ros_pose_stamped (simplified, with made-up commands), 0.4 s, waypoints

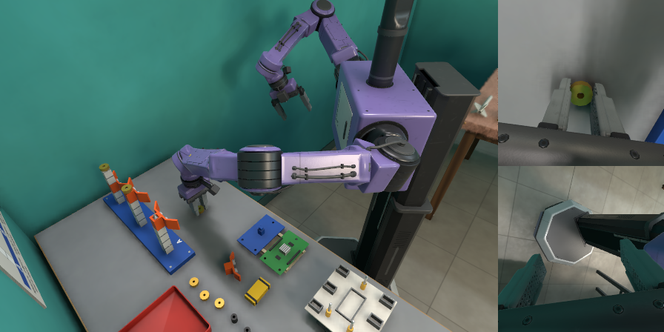R 255 -222 191, -49 -1 -87, -86 16 48, 94. L 579 126 17, 0 0 -100, 63 78 0, 27. Base. Camera 305 772 758, 11 -76 -64, -99 -10 -6
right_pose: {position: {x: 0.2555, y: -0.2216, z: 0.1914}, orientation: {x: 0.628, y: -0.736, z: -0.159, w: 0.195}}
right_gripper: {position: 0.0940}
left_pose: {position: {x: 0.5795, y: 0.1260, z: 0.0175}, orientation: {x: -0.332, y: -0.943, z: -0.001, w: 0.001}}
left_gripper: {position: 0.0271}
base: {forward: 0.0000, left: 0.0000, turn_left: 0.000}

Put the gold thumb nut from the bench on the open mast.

right_pose: {position: {x: 0.2553, y: -0.2215, z: 0.1914}, orientation: {x: 0.628, y: -0.736, z: -0.159, w: 0.195}}
left_pose: {position: {x: 0.5799, y: 0.1256, z: 0.0869}, orientation: {x: -0.332, y: -0.943, z: -0.001, w: 0.001}}
left_gripper: {position: 0.0173}
base: {forward: -0.0001, left: 0.0000, turn_left: 0.000}
